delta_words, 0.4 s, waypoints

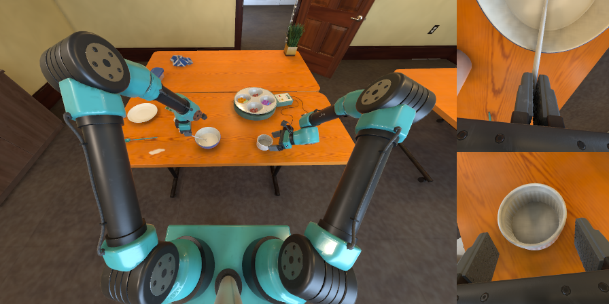R 254 695 554, -77 57 29, 35 0 94, 94. L -221 640 567, -3 100 -1, 13 -1 -99, 6. Camera 750, 0 82 57, 100 0 0

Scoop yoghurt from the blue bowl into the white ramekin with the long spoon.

R left 29 down 15 away 11 L close 6
